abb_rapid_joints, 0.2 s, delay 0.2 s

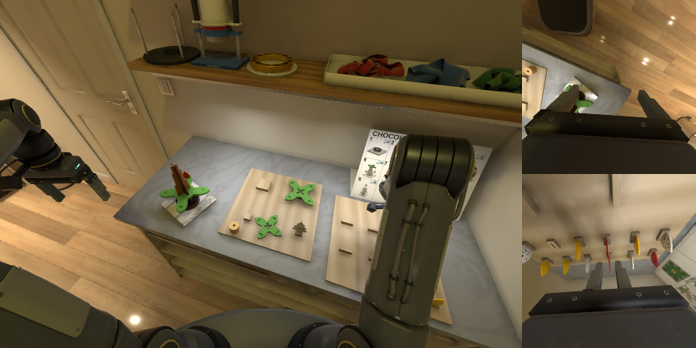R joints -5 41 -46 98 -37 40 111, 386 -528 945, -21 -53 -82, 93 -36 0, 22. L joints 4 11 -25 78 -13 82 -27, 400 462 1164, 0 0 -100, 0 100 0, 110. Torso joints 569. Base. Camera 54 -2 1585, 70 -2 -71, -3 -100 0
T_ROB_R: MoveAbsJ [-4.8,41.0,-46.2,98.5,-37.5,40.4,111.2], vmax, fine, tool0;
T_ROB_R: g_MoveTo 22.3;
T_ROB_L: MoveAbsJ [4.0,10.9,-24.9,78.4,-13.2,82.3,-27.4], vmax, fine, tool0;
T_ROB_L: g_MoveTo 110.0;
Set_torso [569.1];
Set_base [0.0,0.0,0.0];

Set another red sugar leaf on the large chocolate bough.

T_ROB_R: MoveAbsJ [-4.8,41.2,-46.2,98.7,-37.5,40.0,111.3], vmax, fine, tool0;
Set_base [-0.1,-0.2,0.0];
